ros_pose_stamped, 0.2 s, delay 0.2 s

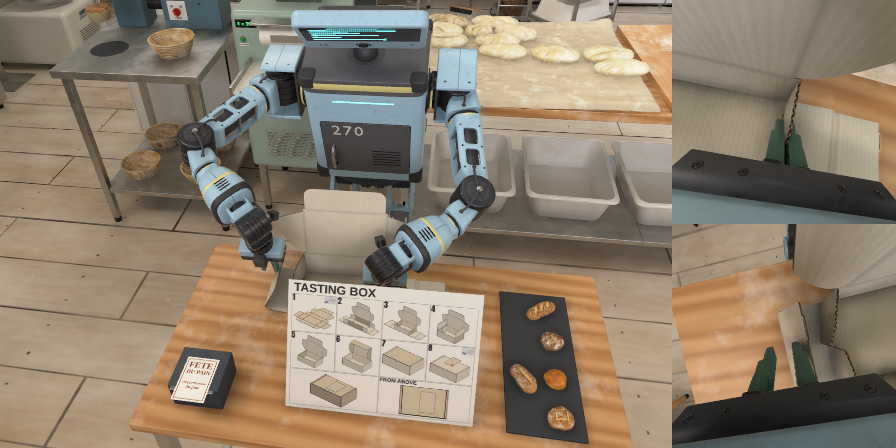R 481 -212 82, -31 0 -95, -2 100 1, 23. L 453 103 31, -55 -1 -84, -2 100 0, 2. Base. Camera 1544 195 1164, -75 -15 -64, -17 98 -4
right_pose: {position: {x: 0.4811, y: -0.2123, z: 0.0820}, orientation: {x: 0.011, y: -0.987, z: -0.004, w: 0.159}}
right_gripper: {position: 0.0231}
left_pose: {position: {x: 0.4534, y: 0.1026, z: 0.0312}, orientation: {x: 0.007, y: -0.959, z: 0.004, w: 0.285}}
left_gripper: {position: 0.0024}
base: {forward: 0.0000, left: 0.0000, turn_left: 0.000}

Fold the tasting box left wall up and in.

right_pose: {position: {x: 0.4811, y: -0.1681, z: 0.0981}, orientation: {x: 0.029, y: -0.979, z: -0.102, w: 0.175}}
right_gripper: {position: 0.0676}
left_pose: {position: {x: 0.4506, y: 0.1019, z: 0.0216}, orientation: {x: 0.011, y: -0.956, z: 0.004, w: 0.293}}
left_gripper: {position: 0.0030}
base: {forward: 0.0000, left: -0.0002, turn_left: -0.001}
